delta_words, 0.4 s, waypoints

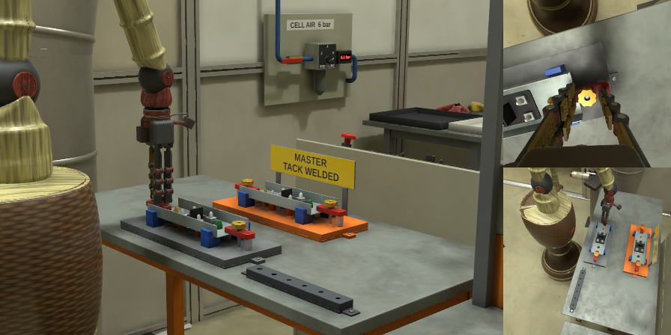R -223 450 1869, 0 100 0, -48 0 88, 40. Base. Camera 530, 0 20 98, 100 0 0

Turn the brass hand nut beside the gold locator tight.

R right 0 tipaway 0 close 19
